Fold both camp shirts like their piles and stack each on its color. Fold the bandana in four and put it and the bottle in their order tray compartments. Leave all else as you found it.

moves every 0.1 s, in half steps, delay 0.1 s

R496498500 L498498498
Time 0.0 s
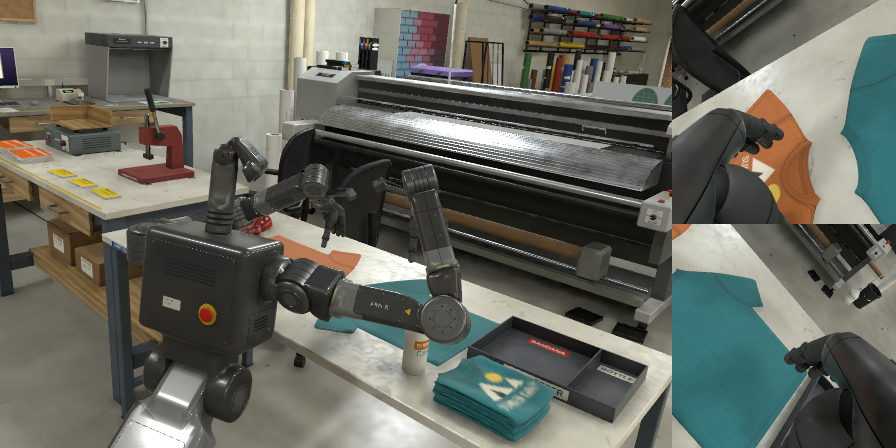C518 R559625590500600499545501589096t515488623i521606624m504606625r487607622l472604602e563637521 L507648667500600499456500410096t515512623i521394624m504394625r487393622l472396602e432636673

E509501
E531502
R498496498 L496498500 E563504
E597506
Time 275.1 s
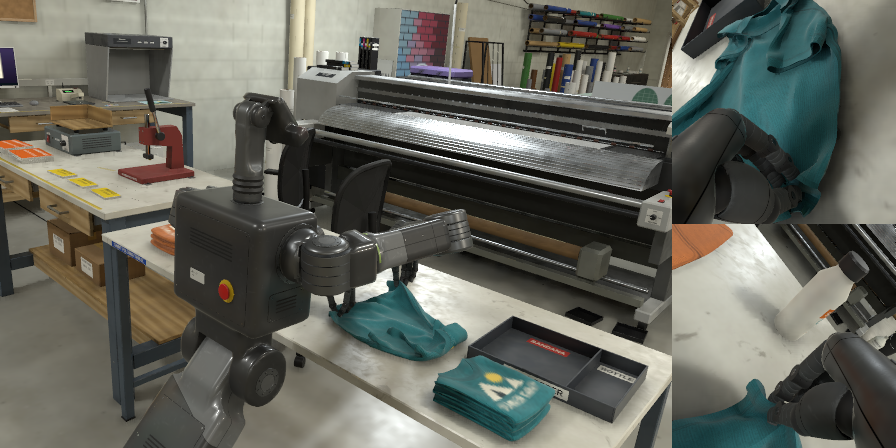C518 R557677663503600508529491595000t515542626i520554627m502548626r488547622l473549609e569604563 L513691633500600499407500536000t515461625i521446626m504446625r487450622l472449609e420628672

Lt500497499i500507498m500505500
Li500503499m500506500
Lt501493498i499505499m500501499
Lt501488496i499506498m500501498
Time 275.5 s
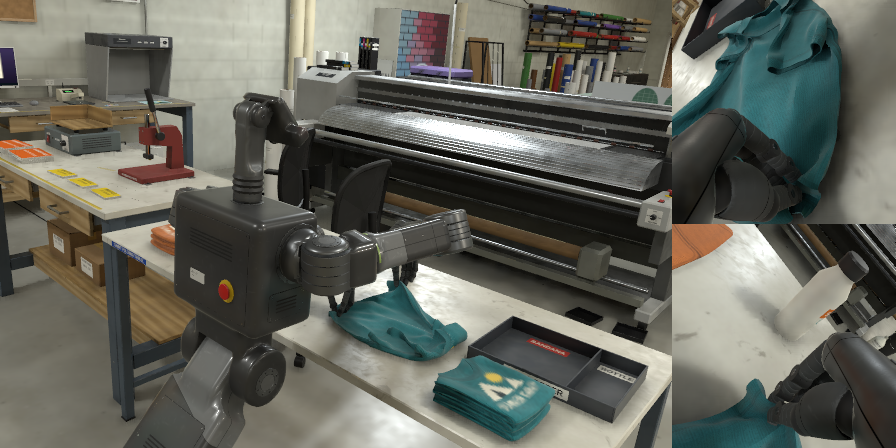C518 R558677663503600508529491595000t515542626i520554627m502548626r488547622l473549609e569604563 L513691633500600499407500536000t515461626i522448626m504449626r487453622l472451609e420628672

Lt502483495i499509497m500502498
L497502500t503475490i498513494m501505497
L499498499t504468485i498518492m501508496
L499492499t504468485
L499484499
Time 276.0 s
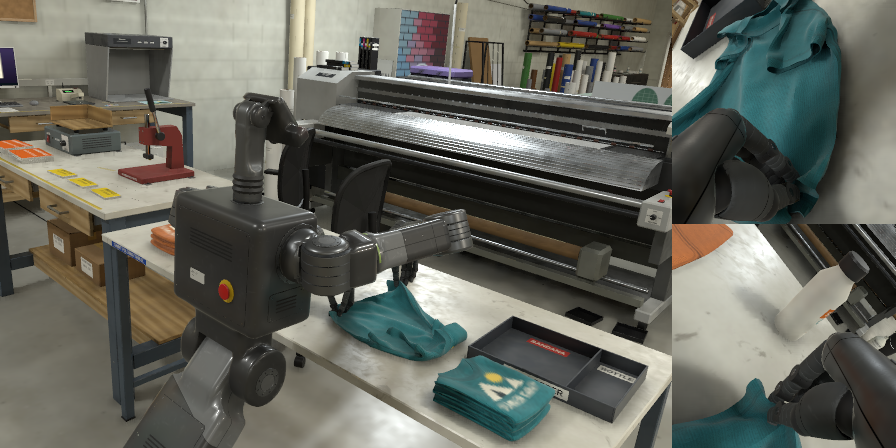C518 R558677663503600508529491595000t515542626i520554627m502548626r488547622l473549609e569604563 L513690633499600499407500536000t513459625i518446626m504449625r487453622l472451609e420628672

L499476499
L500472497
L500478497
L500486497
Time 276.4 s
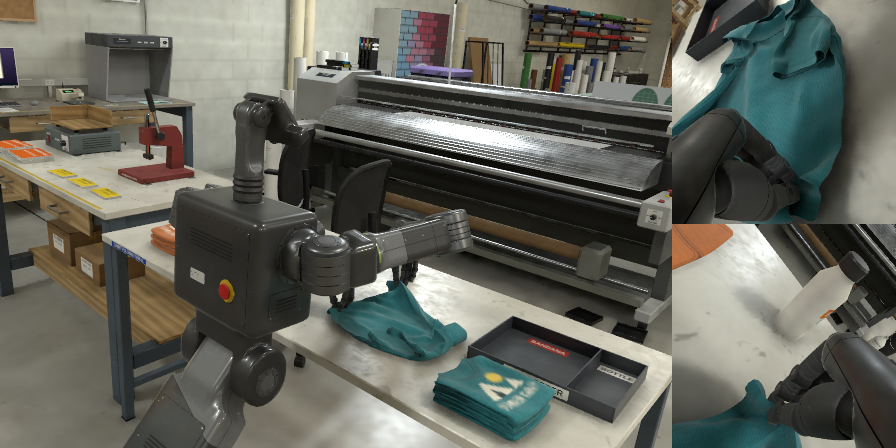C518 R557677663503600508529491595000t515542626i520554627m502548626r488547622l473549609e569604563 L513686633499600499407500536000t513459625i517446626m504449625r487453622l472451609e420626673

hold
hold
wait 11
R499488496503498500500 L500486492
R499478496503496500500 L500472486500502497500
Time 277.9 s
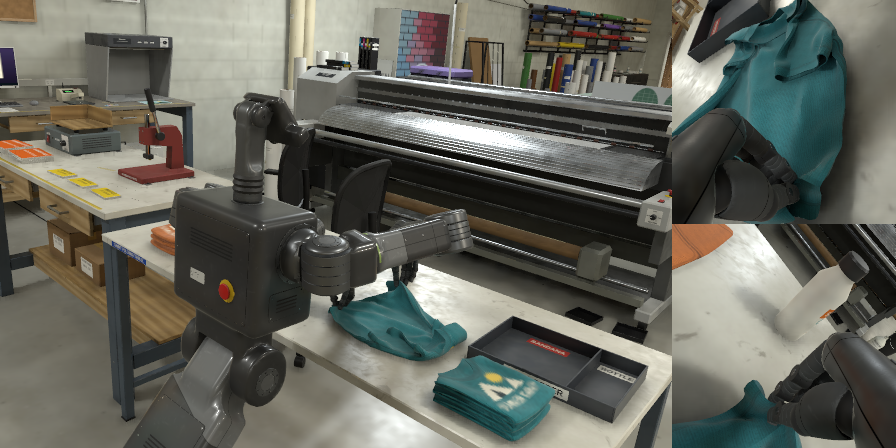C518 R557677663503600508529491595000t515542626i520554627m502548626r488547622l473549609e569604563 L513686633499600499407500536000t513459625i517446626m504449625r487453622l472451609e420625673

R502462493506494500500 L504452477497504494500
R505450490507492499500e511472479 L504438472496504493500
R507440488510492499500e514466471 L507426469496504493500
R510436488511490498500 L508420465497504491500
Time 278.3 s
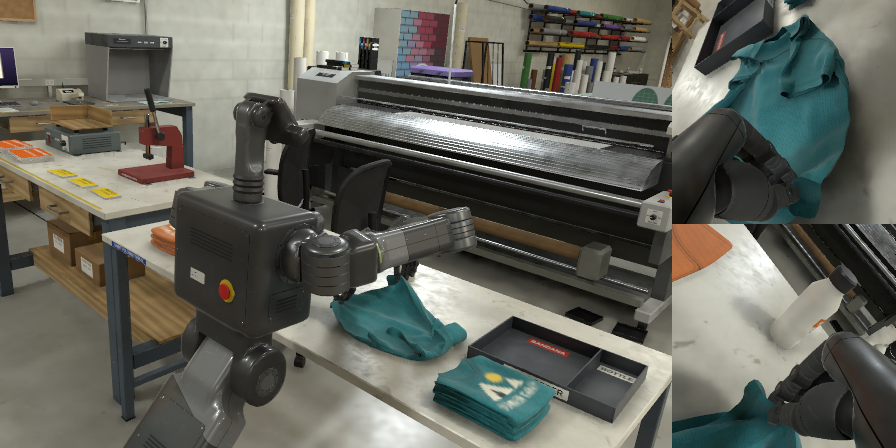C518 R558670662503599513525487596000t515542626i520554627m502548626r488547622l473549609e571599559 L514677629503600497407504537000t513459625i517446626m504449625r487453622l472451609e420622674

R512434486510490499500 L513418464497504491500
R512432483509492497500 L515418461496504490500
R515432484510494499500 L518418461496504490500e523468504
R516432482511496498500 L517422462493504490500e521468502
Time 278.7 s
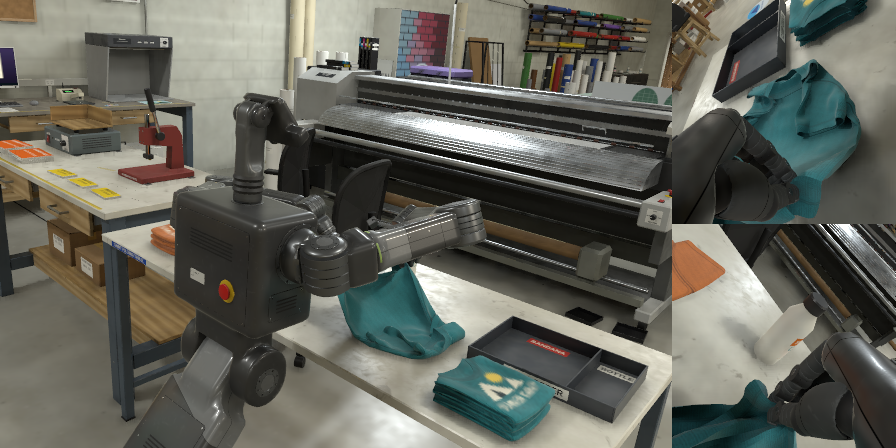C518 R560657660504598519519480596000t515542626i520554627m502548626r488547622l473549609e574594552 L517661622509599495409510540000t513459625i517446626m504449625r487453622l472451609e424617674

R518428481511496498500 L521420464493502487500
R521424478511498498500e508466459 L522420465493502487500
R522424477511498498500e509468454 L524420464493502487500
R524424472511498498500e507470455 L524422464493502487500
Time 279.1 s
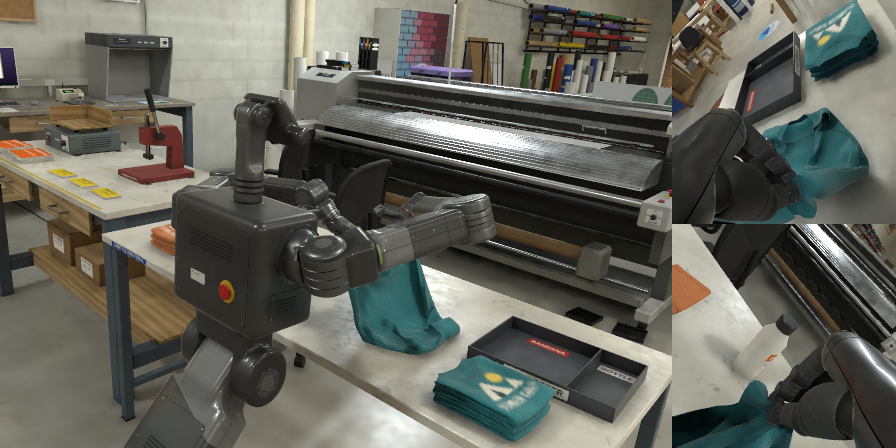C518 R564644657505596527517473595000t515542626i520554627m502548626r488547622l473549609e576588544 L521646616517598491411519541000t513459625i517446626m504449625r487453622l472451609e428611674

R524426472511498498500e507476452 L522424465493502487500
R525422471513498499500e506476451 L522422465495502489500
R525424471511498500500 L522424465495502489500
R525424468510498499500 L524424464493502487500
